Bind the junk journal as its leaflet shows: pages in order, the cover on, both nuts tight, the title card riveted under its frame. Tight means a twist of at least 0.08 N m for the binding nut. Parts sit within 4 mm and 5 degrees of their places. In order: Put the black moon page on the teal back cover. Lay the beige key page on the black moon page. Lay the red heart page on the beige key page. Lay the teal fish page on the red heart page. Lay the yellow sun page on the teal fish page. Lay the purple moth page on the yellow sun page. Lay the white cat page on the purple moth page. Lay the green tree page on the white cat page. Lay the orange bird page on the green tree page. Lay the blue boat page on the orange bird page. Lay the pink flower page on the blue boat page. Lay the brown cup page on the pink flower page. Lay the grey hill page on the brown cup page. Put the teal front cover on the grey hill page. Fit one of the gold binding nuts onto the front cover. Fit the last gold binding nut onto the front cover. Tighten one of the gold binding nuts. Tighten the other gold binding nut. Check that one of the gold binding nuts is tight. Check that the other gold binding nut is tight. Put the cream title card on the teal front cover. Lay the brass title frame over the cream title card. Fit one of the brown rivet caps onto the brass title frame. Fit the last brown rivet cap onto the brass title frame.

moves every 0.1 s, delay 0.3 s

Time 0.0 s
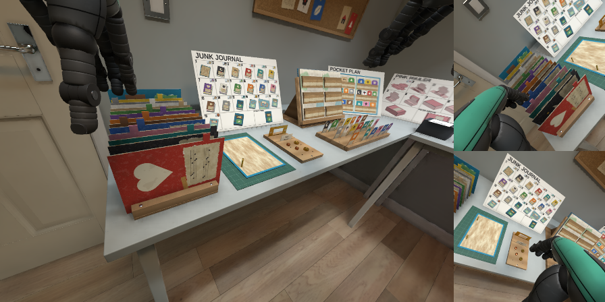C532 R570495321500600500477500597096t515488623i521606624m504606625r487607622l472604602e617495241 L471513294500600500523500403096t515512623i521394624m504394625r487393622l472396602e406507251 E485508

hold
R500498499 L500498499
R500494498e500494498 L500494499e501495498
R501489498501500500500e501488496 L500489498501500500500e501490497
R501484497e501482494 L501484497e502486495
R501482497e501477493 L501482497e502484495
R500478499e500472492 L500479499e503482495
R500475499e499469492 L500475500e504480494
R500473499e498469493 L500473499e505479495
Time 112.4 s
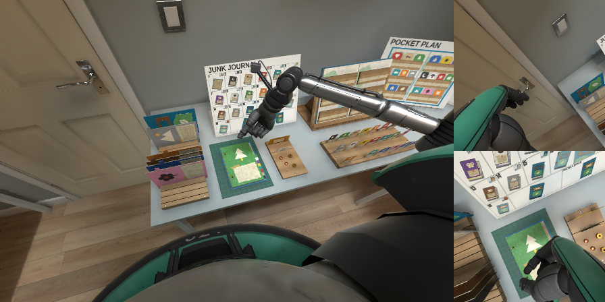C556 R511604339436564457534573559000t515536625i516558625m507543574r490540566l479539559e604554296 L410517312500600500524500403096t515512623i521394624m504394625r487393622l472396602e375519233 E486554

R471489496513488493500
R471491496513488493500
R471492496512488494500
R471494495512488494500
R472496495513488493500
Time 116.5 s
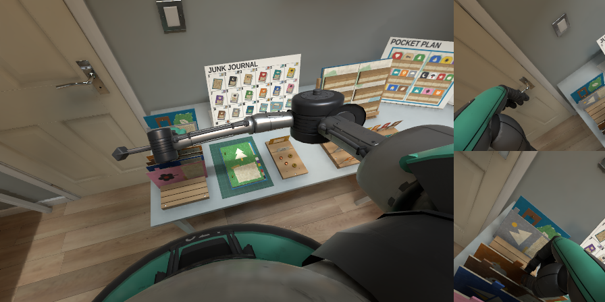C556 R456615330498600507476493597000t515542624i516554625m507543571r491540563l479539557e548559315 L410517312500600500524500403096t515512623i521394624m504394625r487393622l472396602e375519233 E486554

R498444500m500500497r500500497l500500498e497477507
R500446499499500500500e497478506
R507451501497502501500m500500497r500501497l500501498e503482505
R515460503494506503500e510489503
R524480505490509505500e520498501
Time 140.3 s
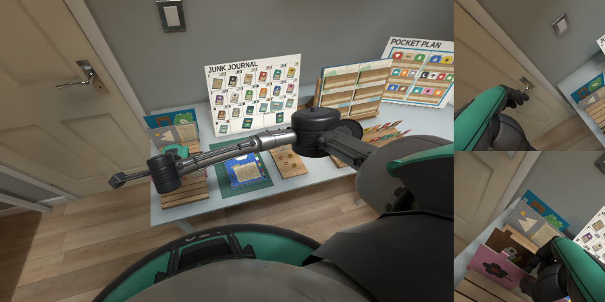C556 R460617314498600506475493597002t515535624i516559625m506543574r490540566l479539560e550568310 L410517312500600500524500403096t515512623i521394624m504394625r487393622l472396602e375519233 E486554

R500498499t500506500i501494500
R501487499t500504499i500497499
R500473499t501508497i501493497m500500499r500500499l500500499
R499459500t501511496i502490496m501500497r500500497l501500497
R498450500e493481509
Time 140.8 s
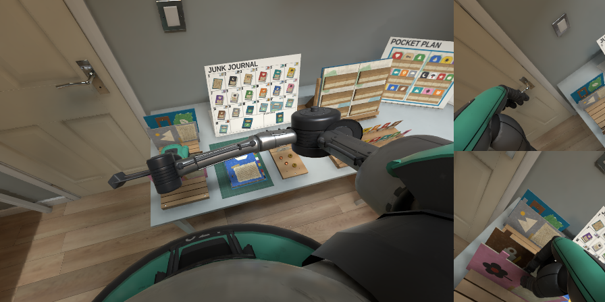C556 R460617314498600506475493597000t515540625i516554626m506543574r490540566l479539560e550568310 L410517312500600500524500403096t515512623i521394624m504394625r487393622l472396602e375519233 E486554

R499446501m500500497r500500497l501500497e491478510
R501446502m500500497r500500497e492480508
R508452503497503501500m500500497l500500498e499481508
R515461506494506503500m500500497r500500497l500500498e510476509
R523481509491509504500e523480508
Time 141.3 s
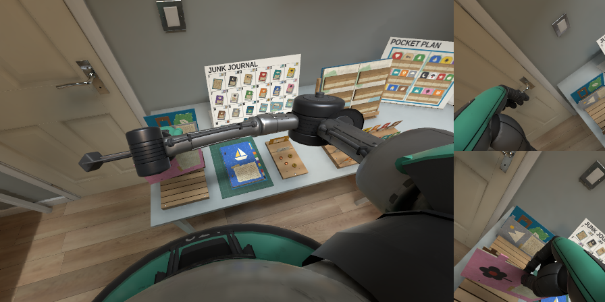C556 R460595314498600507475493597000t515542624i517554626m507543571r490540563l479539556e547560314 L410517312500600500524500403096t515512623i521394624m504394625r487393622l472396602e375519233 E486554

R528497511488511506500m500500497r500501497l500501498e535484505
R531506511487512506500e542491502
R532506511487513506500e540499496
R531507510486513506500i501491497m500501498r500501499l500501498e540507492
R531507510487512507500
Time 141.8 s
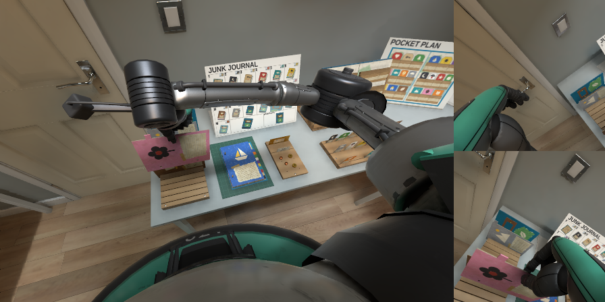C555 R468580317491599495487504599000t515542624i517554626m506543566r490540558l479540553e556550318 L410517312500600500524500403096t515512623i521394624m504394625r487393622l472396602e375520233 E486554

R531508510487512507500
R531507511487512506500t502509497m500501499r499501499
R531508511487512506500
R530509511487512506500
R529510510487512506500
